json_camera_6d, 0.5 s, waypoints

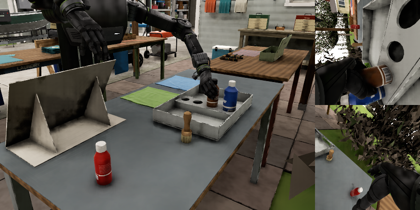R -180 -143 674, 0 93 38, 82 22 -54, 81, tips 13 -10 103, 18 89 104, 3 89 105, -11 90 102, -24 88 86. L 257 -45 1081, 62 78 -11, 53 -32 78, 39, tips 13 -16 104, 16 -69 105, 3 -66 105, -10 -61 102, -23 -61 92. Base. Camera 1260, 0 -93 -37
{"right": {"position": [-0.180, -0.143, 0.674], "rotation": [0.578, -0.306, 0.756, 0.816, 0.220, -0.535], "gripper": 0.081, "thumb": [0.013, -0.010, 0.103], "index": [0.018, 0.089, 0.104], "middle": [0.003, 0.089, 0.105], "ring": [-0.011, 0.090, 0.102], "little": [-0.024, 0.088, 0.086]}, "left": {"position": [0.257, -0.045, 1.081], "rotation": [-0.577, 0.542, 0.611, 0.534, -0.315, 0.784], "gripper": 0.039, "thumb": [0.013, -0.016, 0.104], "index": [0.016, -0.069, 0.105], "middle": [0.003, -0.066, 0.105], "ring": [-0.010, -0.061, 0.102], "little": [-0.023, -0.061, 0.092]}, "base": [0.000, 0.000, 0.000]}

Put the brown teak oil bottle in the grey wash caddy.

{"right": {"position": [-0.180, -0.143, 0.675], "rotation": [0.578, -0.306, 0.756, 0.816, 0.219, -0.535], "gripper": 0.081, "thumb": [0.013, -0.010, 0.103], "index": [0.018, 0.089, 0.104], "middle": [0.003, 0.089, 0.105], "ring": [-0.011, 0.090, 0.102], "little": [-0.024, 0.088, 0.086]}, "left": {"position": [0.256, -0.031, 1.087], "rotation": [-0.577, 0.542, 0.611, 0.534, -0.315, 0.784], "gripper": 0.025, "thumb": [0.015, -0.057, 0.087], "index": [0.016, -0.040, 0.098], "middle": [0.004, -0.053, 0.102], "ring": [-0.010, -0.058, 0.101], "little": [-0.023, -0.060, 0.092]}, "base": [0.000, 0.000, 0.000]}
